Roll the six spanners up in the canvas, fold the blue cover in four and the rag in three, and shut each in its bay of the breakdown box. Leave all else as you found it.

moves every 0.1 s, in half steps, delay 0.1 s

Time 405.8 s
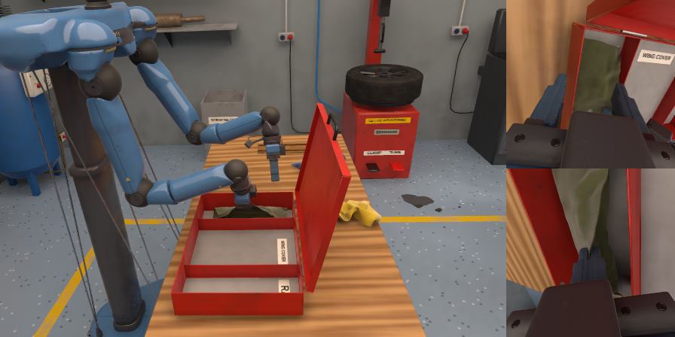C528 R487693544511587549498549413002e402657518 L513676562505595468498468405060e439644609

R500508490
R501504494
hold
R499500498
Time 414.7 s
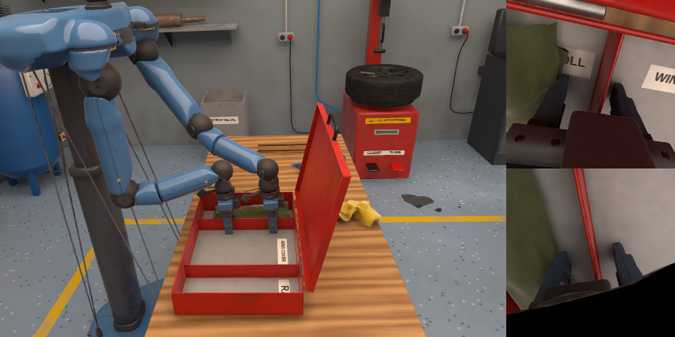C528 R471707534506600501498501400056e390658518 L509708533506600499498500400056e446627582

R499460488 L499454486
R500450497 L497448500
R502448506 L499450508
R500452510 L503454513
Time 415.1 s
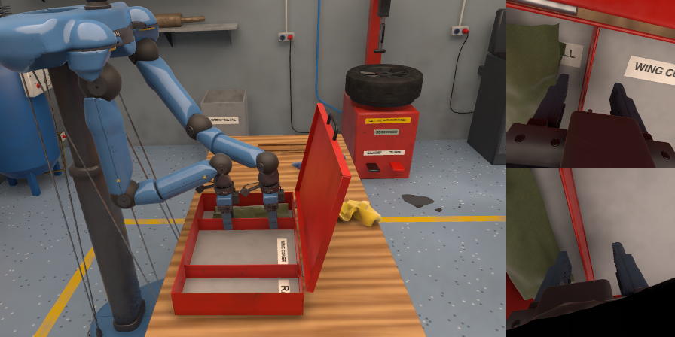C528 R471699532506600501498501400056e390658518 L509700531506600499498499400056e445628583

R500458513 L503460513
R500466513 L501468512
R500474510 L500476510
R499480508 L499482508
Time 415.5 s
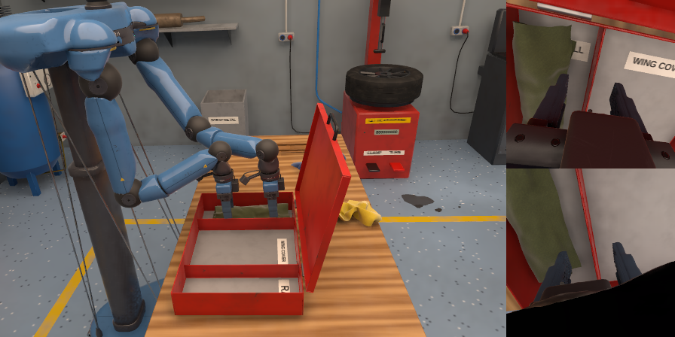C528 R471690535506600500498501400056e394658519 L510691534506600499498499400056e444631585

hold
hold
R500498500 L500498500
hold
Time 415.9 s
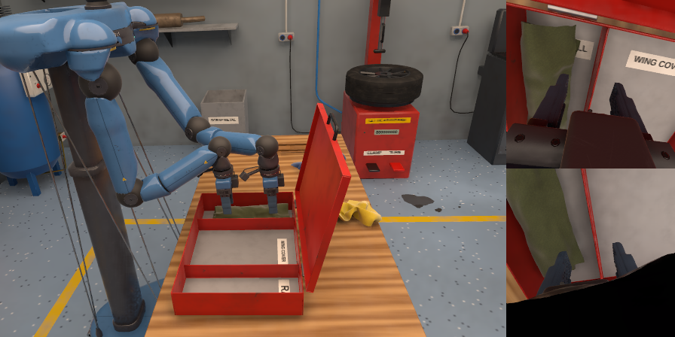C528 R471687536506600500498501400056e395658519 L509688535506600499498499400056e443631586

R501500502499500498504 L500500503500500500504
R501500514499500493500 L502500516500500503500
R502500532501500489503 L505498532499500506503
R506500546499500483500 L508496549501500507500
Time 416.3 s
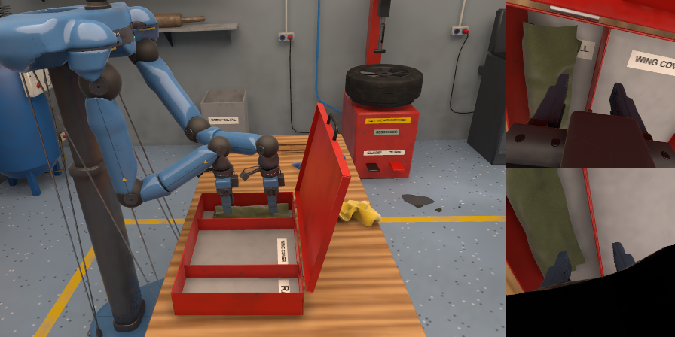C528 R471687537508600500498500400056e394658519 L510688536505600499498499400060e443632586

R508500559498500481505 L509496561502500509500
R508500569499500486500 L513496569501500507500
R509502577501500492504 L515498575501500504504
R507502581 L515502577
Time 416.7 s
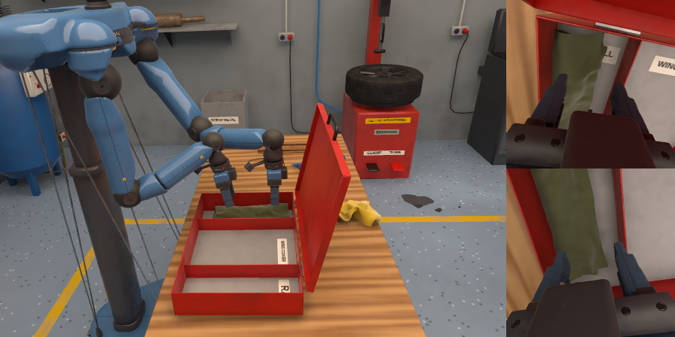C528 R472687549521598499498500400059e393658519 L512687549500600499498499400059e445634593

R504504580 L516506576500500500505
R501514570 L512518567
R500526556 L507528555500500500507
R499534534 L501536534
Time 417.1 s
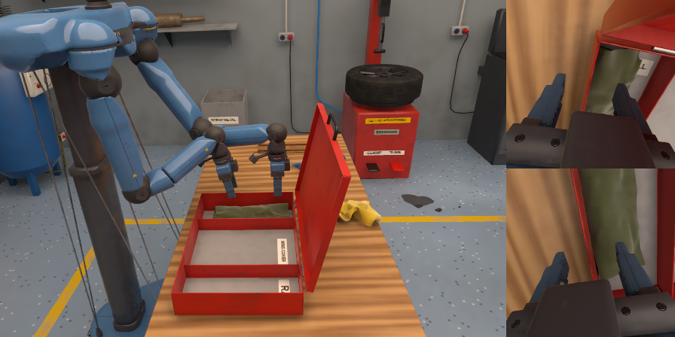C528 R473689567522598499497500400063e399657524 L515689565499600499498499400064e444638601

R498536514500500500503 L498540514
R500532503 L497534502
R502522499 L500520500
R499512498 L500510500
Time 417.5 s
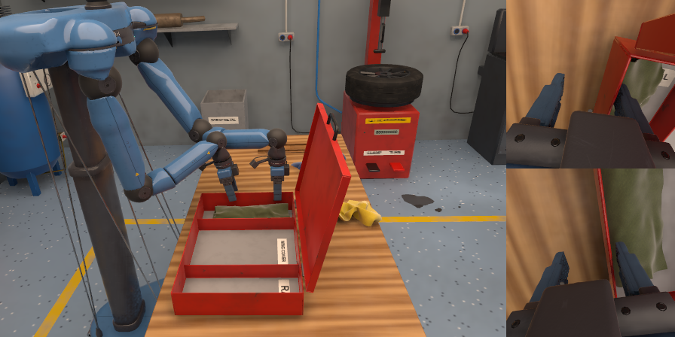C528 R473697572522598499497500400063e399657525 L515697570499600499498499400066e443640604

L500502500
hold
R500498500
hold
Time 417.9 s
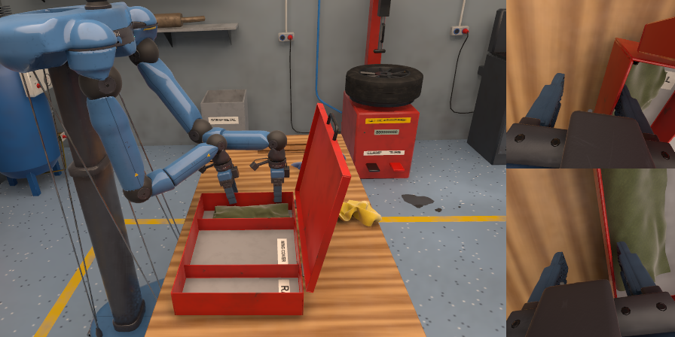C528 R473698571522598499497500400066e399657525 L515699570499600499498499400066e442640604

hold
R502504499 L499504498
R502508499 L499510496
R499512496 L498512494
R498514491 L498512491
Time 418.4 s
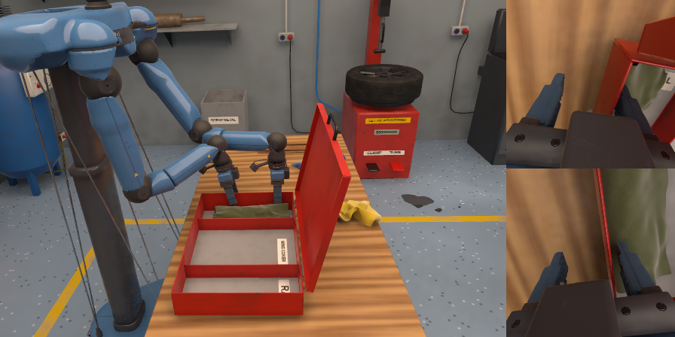C528 R473700571522598499497500400066e399657525 L515700570499600499498499400066e442640603

R499510486 L498508484
R499504483 L498504481
R499502483 L498502481
R499502486 L501500484
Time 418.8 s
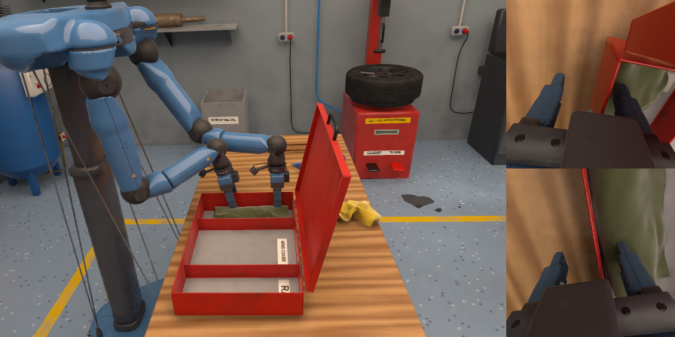C528 R473701568522598499497500400066e397657523 L515702566499600500498499400066e443639602

R500500490 L500498490
R501498492 L499498493
hold
hold
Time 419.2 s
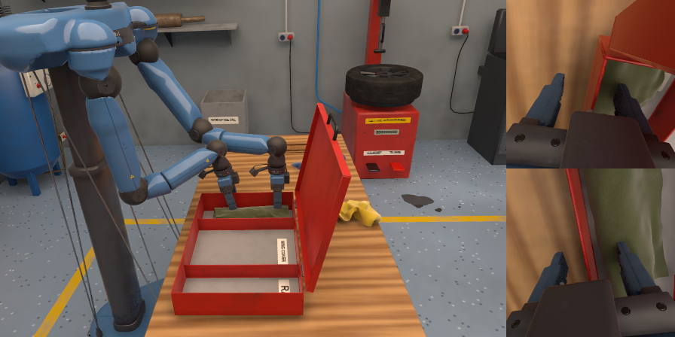C528 R473701566522598499497500400066e396657522 L515702564499600499498499400066e443638601

hold
R500500500
hold
R499502498 L499500498
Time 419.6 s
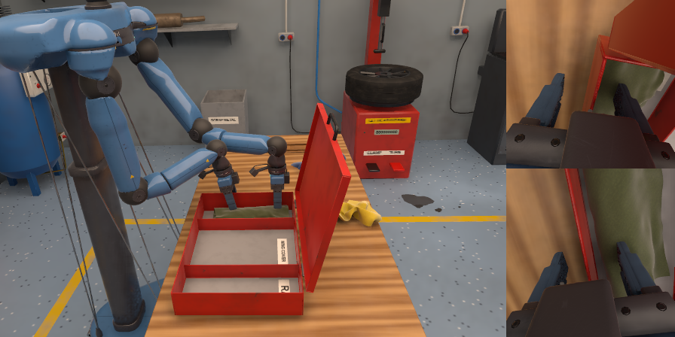C528 R473701566522598499497500400066e396657522 L515702564499600499498499400066e444638600

R499502496 L499502496
R500502490 L500502490
R500502487 L500500487
R499502488 L499498488
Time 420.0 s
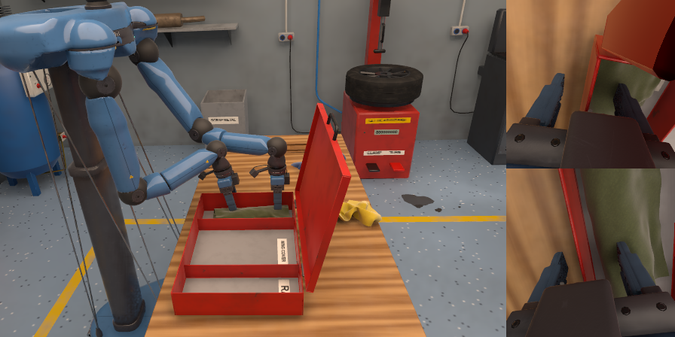C528 R473702564522598499498500400066e395658521 L515702562499600499498499400066e444638599

R499502488 L498498491
R500502490 L498500491
R501502492 L499500493
L501500494
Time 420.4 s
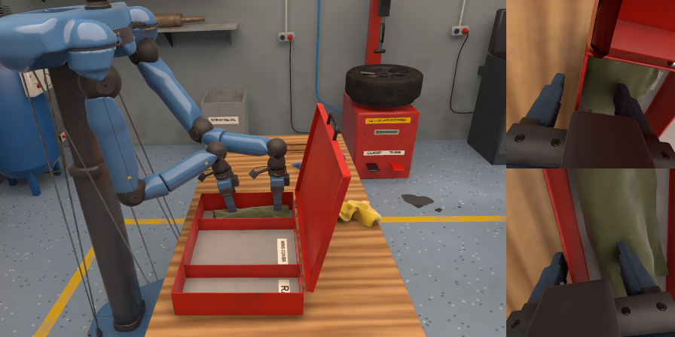C528 R473702562522598499497500400066e394658521 L514702560499600499498499400066e444637599

hold
R500500500
hold
hold
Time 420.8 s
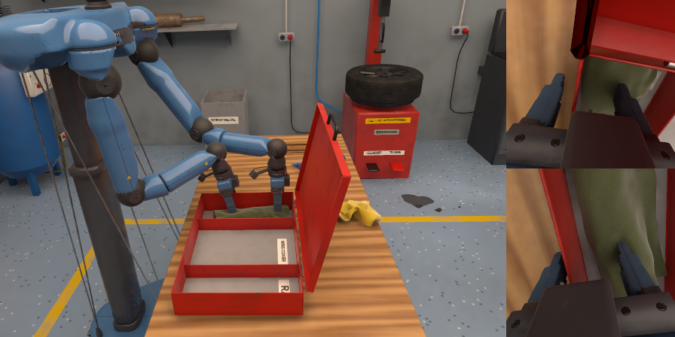C528 R473702561522598499497500400066e394658521 L514702560499600499498499400066e444637598

hold
R500486500500500497500
R500472500501500494500
R498462501501500492500
R495456504501500489500 L498496501
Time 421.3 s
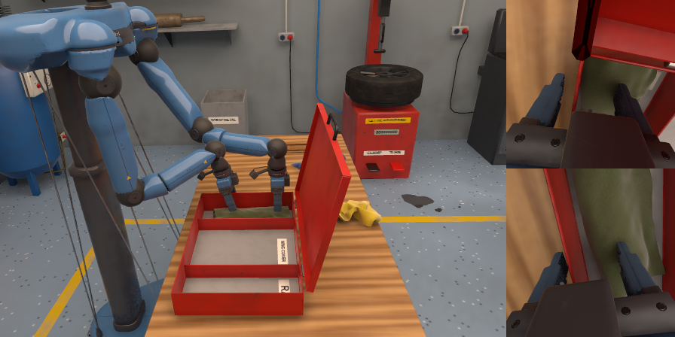C528 R473698561525597500497500400066e393658520 L514702560499600499498499400066e444637598

R488450501500500487500 L495488504
R480452498499500486500 L491480507
R469462486499500486500 L480480513
R459474474497500487500 L468486520
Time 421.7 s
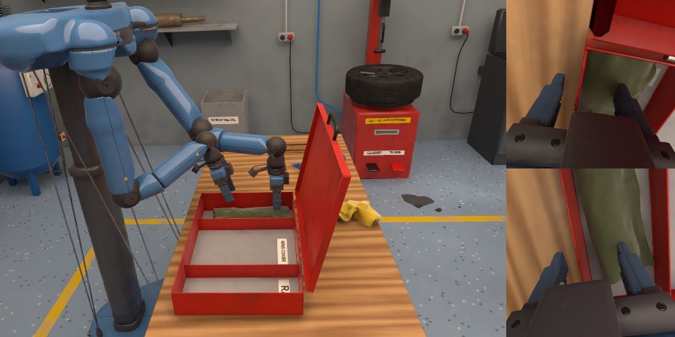C528 R471689562533594500498501400066e390658518 L514700561499600499498499400066e443638599

R454490467499500488500 L460490524
R456502466499500493500 L457492526
R463508468 L462496527
R471508472 L470502526
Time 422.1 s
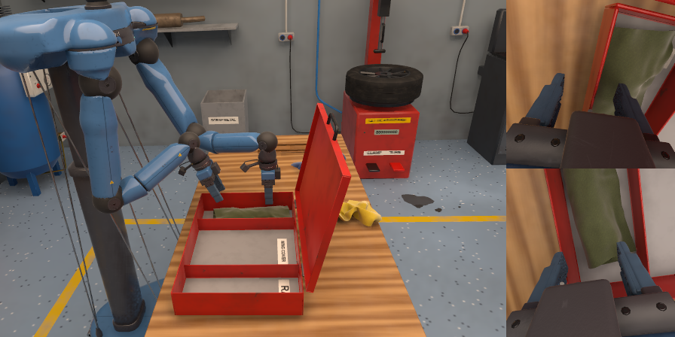C528 R461686555541591499498500400066e378657509 L505697566499600499498499400066e435645604

R477506477500500500500 L476506524
R482504484 L483508521
R490504490 L489510516
L496510511
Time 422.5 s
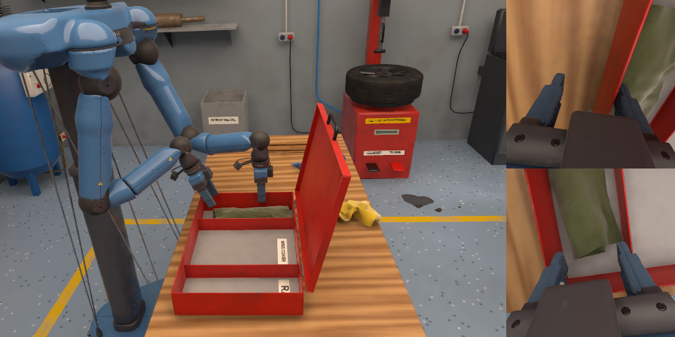C528 R456687549541591499498500400066e370654503 L499698571499600499498499400066e428649608

hold
hold
hold
hold
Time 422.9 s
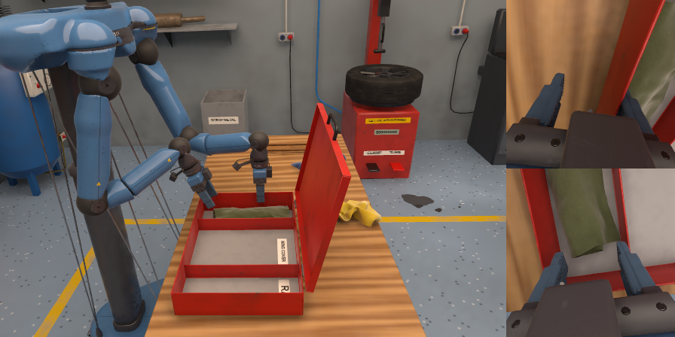C528 R456687549541591499498500400066e370654503 L499699572499600499497499400066e428649608

hold
hold
L500510503
L501522504
L499530506
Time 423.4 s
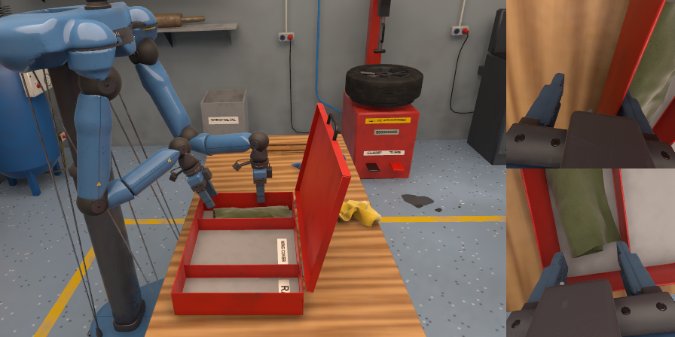C528 R456687549541591499498500400066e370654503 L499700572499600499497499400066e428649608

L498534504
L498530504
L499526506
L499522506
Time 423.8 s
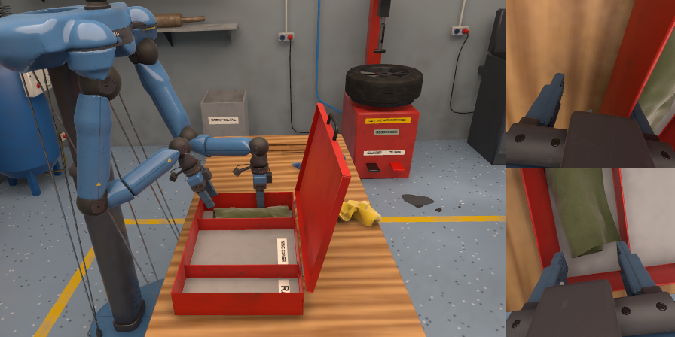C528 R456687549541591499498500400066e370654503 L499706572499600499497499400067e428649609

L498516504
L498510501
L499506496
L500502490
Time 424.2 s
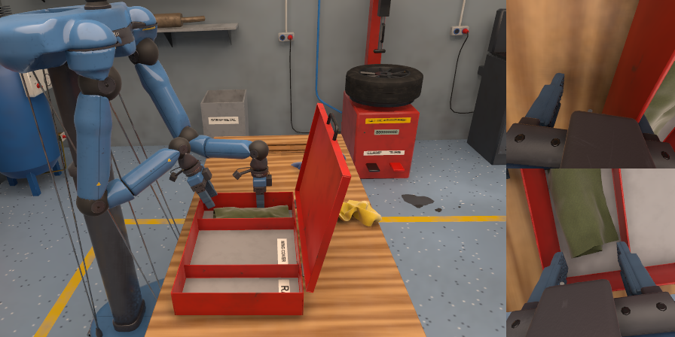C528 R456687549541591499498500400066e370654503 L499709572499600500497500400066e428649608

L501500484
L498500481
L498500481
L499500483
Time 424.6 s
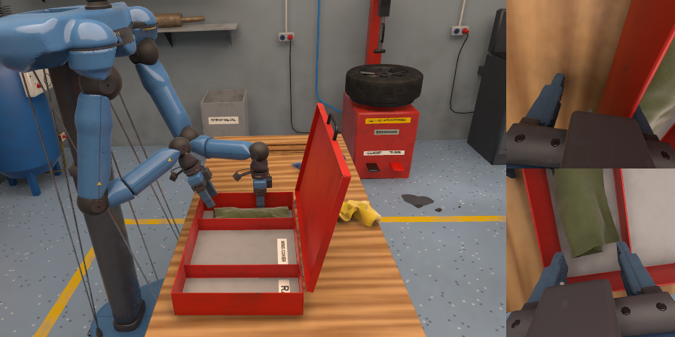C528 R456687549541591499498500400066e370654503 L499709569499600499498499400066e428649607

L499500486
L500502490
L501502494
L500500497
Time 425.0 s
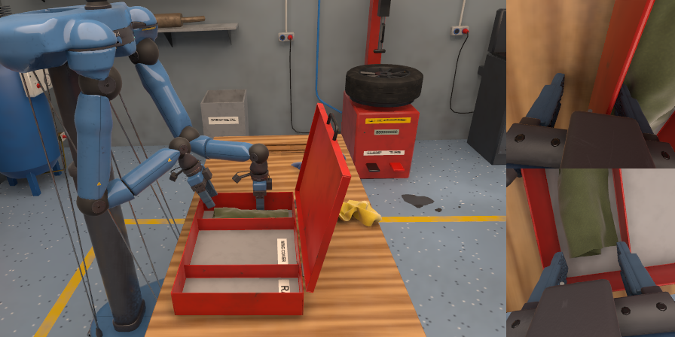C528 R456687549541591499498500400066e370654503 L498709566499600499498499400066e429648606

hold
hold
L506498505
L514496512
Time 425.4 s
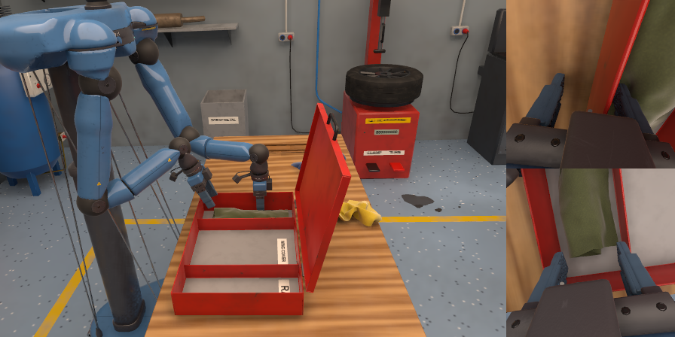C528 R456687549541591499498500400066e370654503 L499709566499600499498499400066e429648606

L524494514
L534494511
L543496507
L546498504
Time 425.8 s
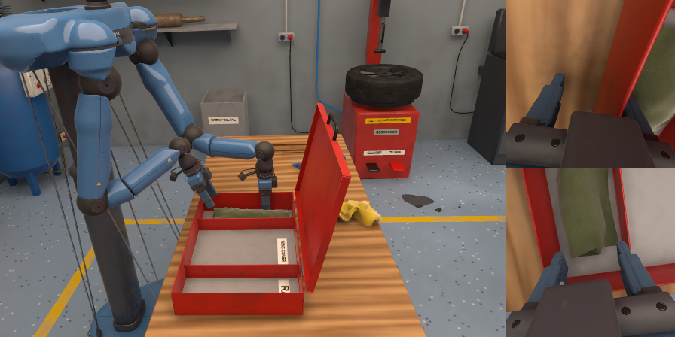C528 R456687549541591499498500400066e370654503 L506708569499600499498499400066e435645605

L541502501
L534502499
L526502500
L517502499
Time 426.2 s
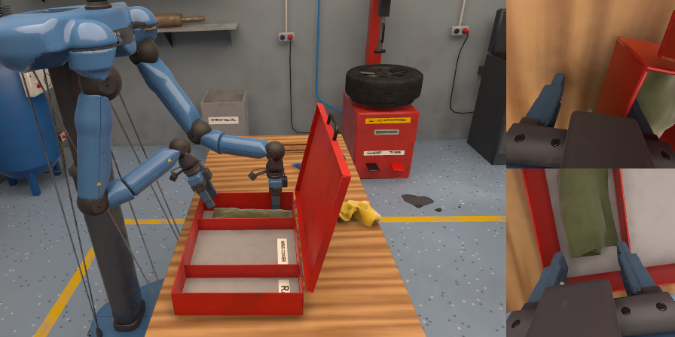C528 R456687549541591499498500400066e370654503 L514708569499600499498499400066e441641603

hold
hold
hold
R505498514
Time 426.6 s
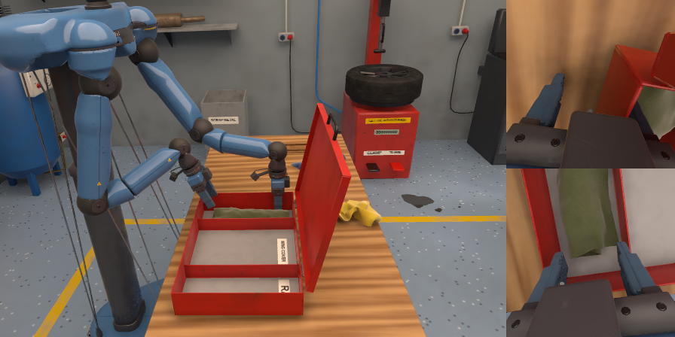C528 R456687549541591499498500400066e370654503 L515709569499600499498499400066e444639602

R512498526500500503500
R517500538499500506500
R518500546501500507500
R525500552502500509500
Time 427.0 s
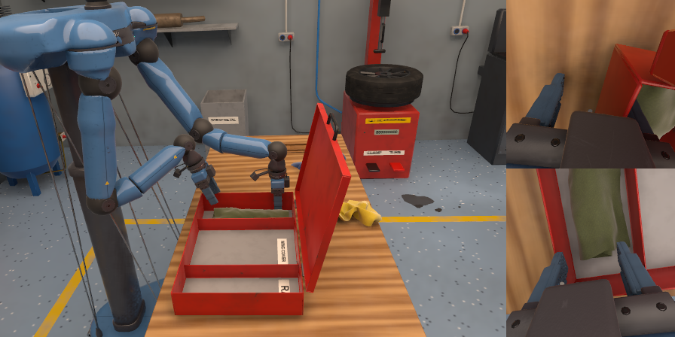C528 R458687556539592499498500400066e376656507 L515709568499600499498499400066e443639602

R531500552502500509500
R534508550500500510500
R537518547499500508500
R532532538501500507500
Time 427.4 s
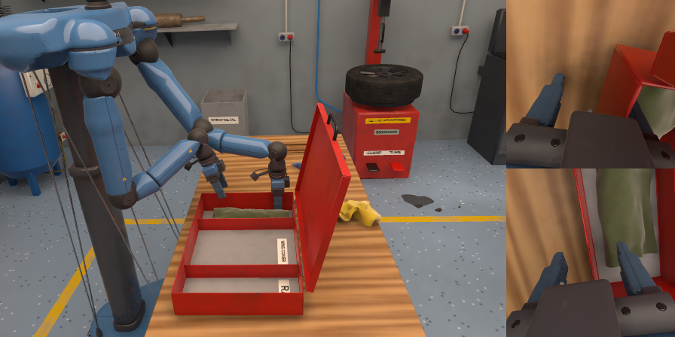C528 R467690568532595499498500400066e391658519 L515709569499600499498499400066e443639602

R525546526502500506500
R517554512501500504500
R509552505
R504544502
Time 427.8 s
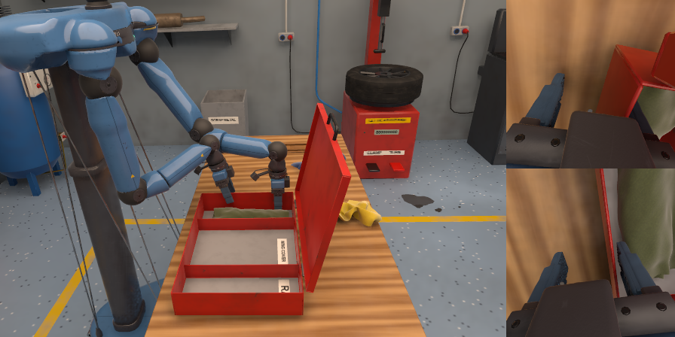C528 R471700572528596499498500400066e395658522 L515709569499600499498499400066e443639602

R500536500
R499526498
R500518500
R500510497 L500500497
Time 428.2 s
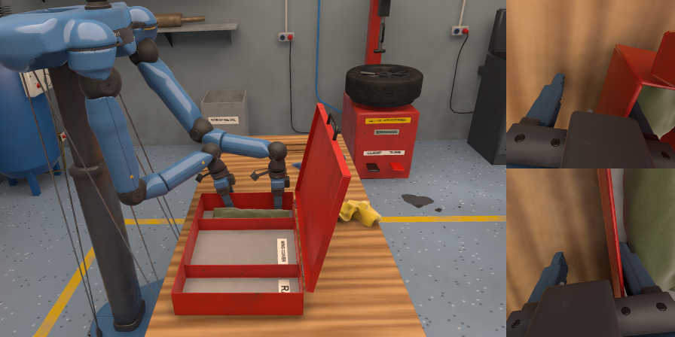C528 R471707572528596499498500400066e394658522 L515709569499600499498499400066e443639602

R501504494 L501498494
R500498490 L501498492
R499498486 L500498490
R498500484 L500500490
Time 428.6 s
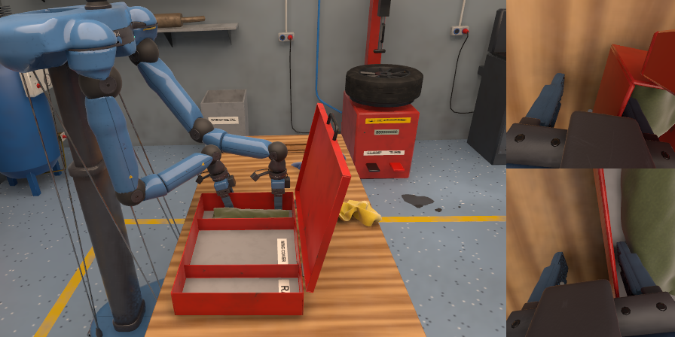C528 R471708570528596499498500400066e393658521 L515708567499600499498499400066e444638602

R499500483 L498502491
R498500481 L499500493
R498500481 L501500492
R499500486 L501500492
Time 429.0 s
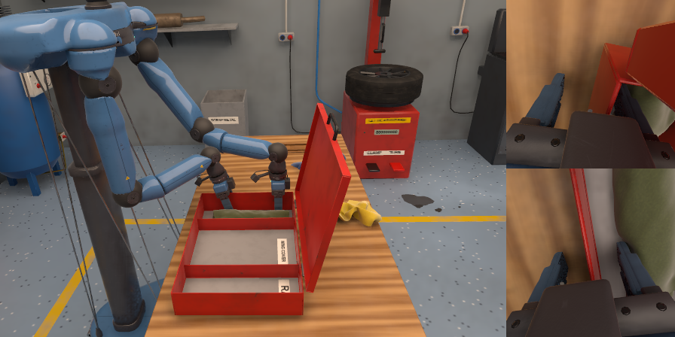C528 R471708566528596499498500400066e391658519 L515709565499600499498499400066e445638600

R499498488 L499500493
R500500490 L499500493
R499502493 L499500493
hold
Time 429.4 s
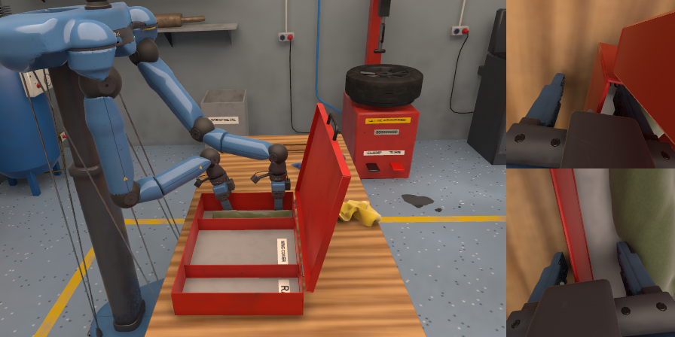C528 R471708564528596500498500400066e390658518 L515709564499600499498499400066e445637600

hold
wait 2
R500500497 L499498498
R499502493 L498498497
R499500493 L498498491
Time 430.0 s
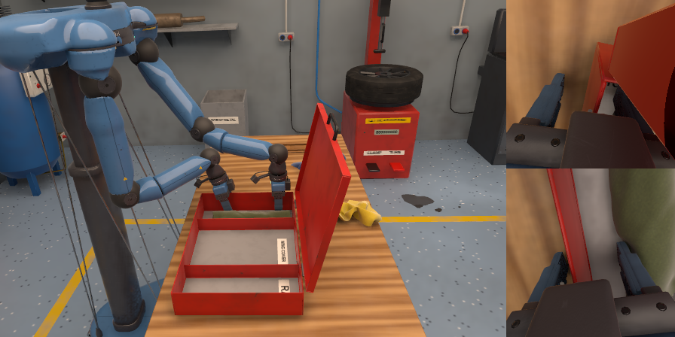C528 R471708564528596499498500400066e390658518 L515709563499600499498499400066e445637600

R499500493 L500500490
R501500492 L501500492
L498500494
R500500497
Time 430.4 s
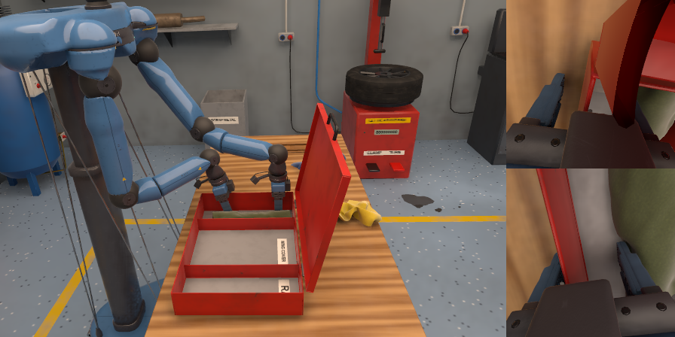C528 R471708562528596499498500400066e389658517 L515709561499600499498499400066e445636598

L500500500
hold
hold
R500500497500500500506 L499500498500500500506
L499500496
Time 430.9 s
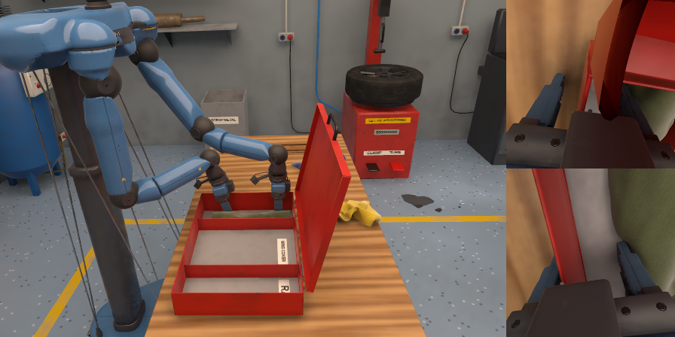C528 R471708562528596499498500400066e389658517 L515709561499600499498499400066e446636598

R500500497 L498500494
R500502497500500500508 L498498491500500500508
R500502497 L499500493
L501500494
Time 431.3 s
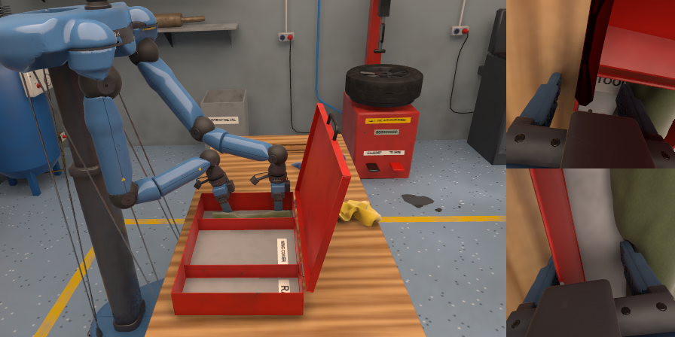C528 R471708562528596499498500400074e389658517 L515708560499600500498499400073e446636598

R500502497 L501500494
hold
hold
hold
R500496510 L501494507
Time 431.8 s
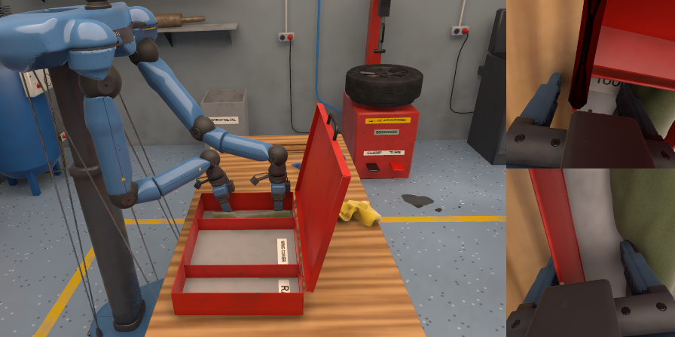C528 R471708562528596499498500400074e389658517 L515709560499600500498500400073e446636598

R500488520 L501484517
R498474524500500497500 L500472523
R497460522 L500462526500500497500
R495448514 L501452517
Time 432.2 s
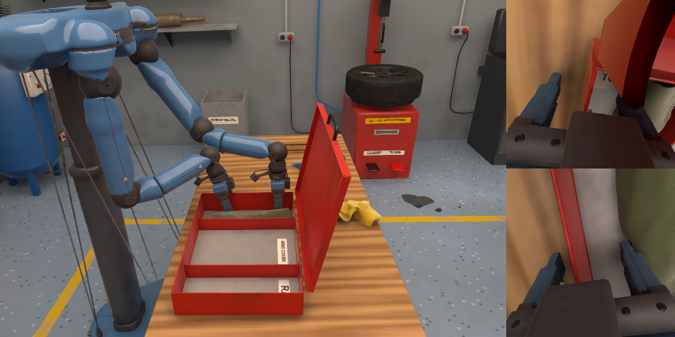C528 R471704565529596499497500400074e391658519 L515704564499600499498499400074e443639601

R490444503 L501446507
R487446490 L504440495500500497500
R486450478500500497500 L502440486
R484456467 L500446474
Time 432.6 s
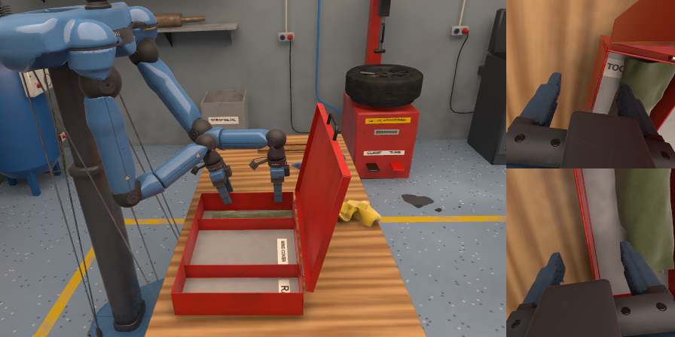C528 R469693566529596499498500400074e391658519 L515693565502600499498499400074e443639601

R480466458 L503452465
R481478449 L504462459500500497500
R481488444499500498500 L504472456
R483498449 L502484458
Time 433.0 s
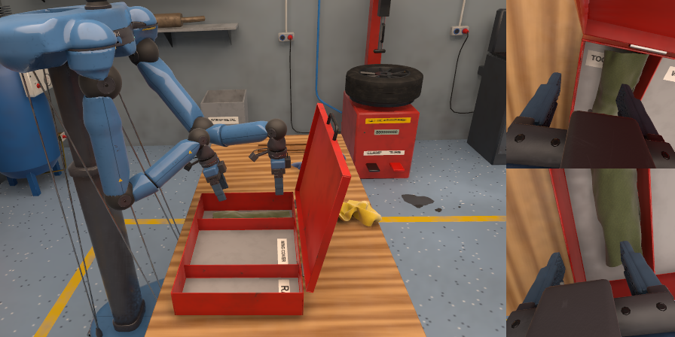C528 R465685557531595500498501400074e385658515 L516683558503600499498500400074e445636597

R486504460 L502492458499500498500
R490506467 L501498466
R493504475 L502498476
R496502488 L501500489
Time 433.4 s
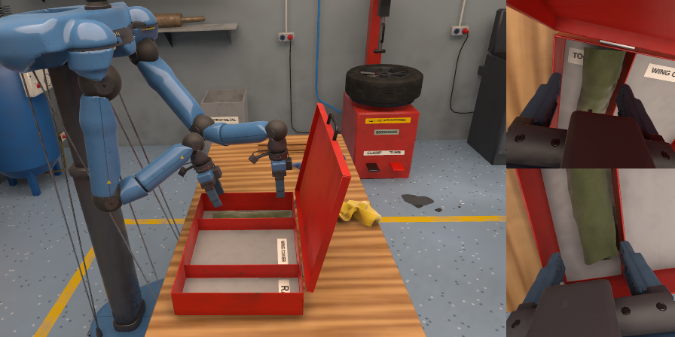C528 R462686546531595500498500400074e377657511 L517680548504600499498499400074e447631591

hold
R500500500
hold
B500501500
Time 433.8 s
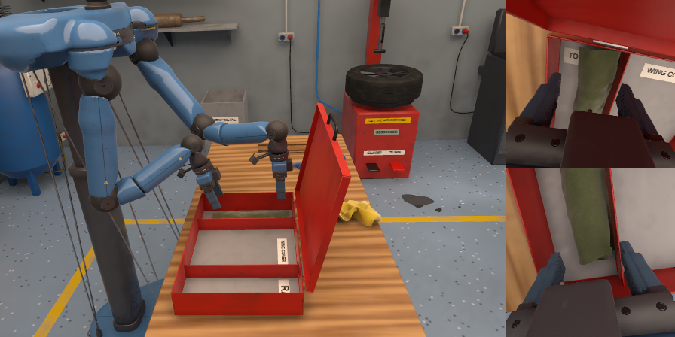C528 R461686545531595499498500400074e376656511 L517680547504600499498499400074e448631591

B500508500
B500521501
B500534501
R500498513499500498500 L500498513 B500544501
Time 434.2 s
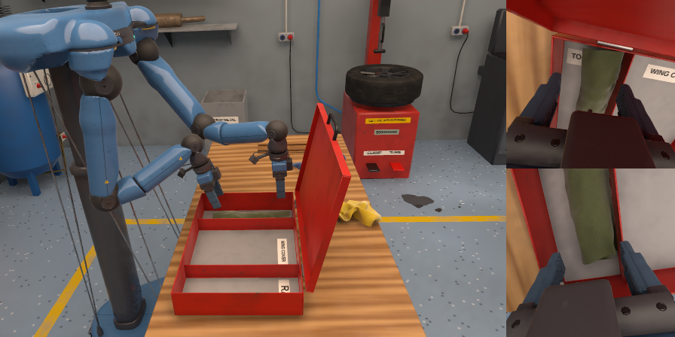C528 R461686548531595500498501400074e377656515 L517681550504600500498500400074e448631595

B500550501
R501498507 B500550501
B500545500
B500537500
